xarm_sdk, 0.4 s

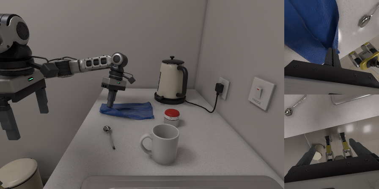R 341 10 1061, 0 0 -100, 0 -100 0, 110. L 479 341 952, -21 -26 -94, -60 -72 34, 2. Camera 607 -348 1275, 3 93 -37, 100 -2 2
right.set_servo_cartesian([340.9, 9.5, 1061.1, -179.9, -0.1, 0.0])
right.set_gripper_position(850)
left.set_servo_cartesian([478.8, 341.4, 952.1, 160.4, -0.1, -39.8])
left.set_gripper_position(12)

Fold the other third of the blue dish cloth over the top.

left.set_servo_cartesian([476.3, 356.1, 966.3, 159.3, 0.0, -34.8])
left.set_gripper_position(0)
